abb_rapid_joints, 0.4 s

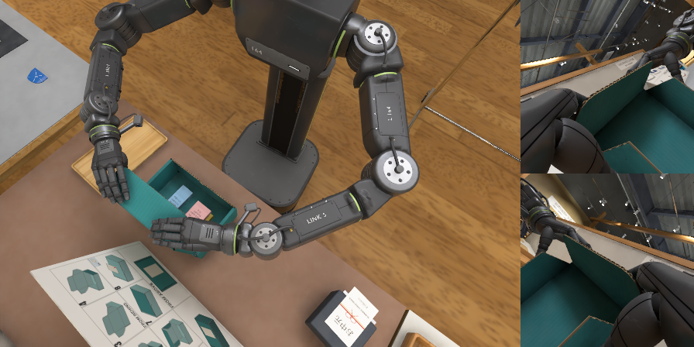R joints 56 51 -59 95 -61 17 130, 618 -117 206, 46 56 -69, 44 53 73, 81, tips 13 -10 103, 18 92 103, 3 89 105, -10 91 102, -23 87 86. L joints 77 37 -86 75 -10 27 87, 641 36 208, 30 -66 -69, -28 63 -73, 81, tips 14 10 103, 18 -90 104, 3 -90 105, -11 -90 102, -23 -88 86. Torso joints 696. Base. Camera 709 240 861, -39 -16 -91, -50 87 6
T_ROB_R: MoveAbsJ [55.5,50.5,-59.2,94.9,-60.9,16.7,129.6], vmax, fine, tool0;
T_ROB_R: g_MoveTo 80.6;
T_ROB_R: Set_thumb [13.2,-9.9,103.1];
T_ROB_R: Set_index [17.7,91.7,103.2];
T_ROB_R: Set_middle [3.3,89.4,105.5];
T_ROB_R: Set_ring [-10.1,90.6,102.4];
T_ROB_R: Set_little [-23.3,86.6,86.5];
T_ROB_L: MoveAbsJ [76.9,37.4,-86.1,75.3,-10.0,27.4,87.4], vmax, fine, tool0;
T_ROB_L: g_MoveTo 80.6;
T_ROB_L: Set_thumb [13.9,10.4,103.3];
T_ROB_L: Set_index [17.9,-89.7,104.0];
T_ROB_L: Set_middle [3.4,-89.8,105.3];
T_ROB_L: Set_ring [-10.5,-90.0,102.3];
T_ROB_L: Set_little [-23.4,-87.9,85.7];
Set_torso [695.8];
Set_base [0.0,0.0,0.0];

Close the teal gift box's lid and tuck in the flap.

T_ROB_R: MoveAbsJ [55.4,50.3,-59.1,94.8,-60.9,16.5,129.3], vmax, fine, tool0;
T_ROB_R: g_MoveTo 72.2;
T_ROB_R: Set_thumb [12.8,-8.6,103.4];
T_ROB_R: Set_index [17.7,85.7,105.2];
T_ROB_R: Set_middle [3.3,89.6,105.4];
T_ROB_R: Set_little [-23.7,87.5,86.0];
T_ROB_L: MoveAbsJ [76.7,37.2,-85.9,75.1,-9.9,27.4,87.2], vmax, fine, tool0;
T_ROB_L: Set_thumb [13.0,8.3,103.3];
T_ROB_L: Set_index [17.9,-88.5,104.1];
T_ROB_L: Set_middle [3.4,-90.0,105.3];
T_ROB_L: Set_ring [-10.4,-89.4,102.2];
T_ROB_L: Set_little [-24.0,-88.0,85.4];
Set_base [0.0,0.1,0.0];
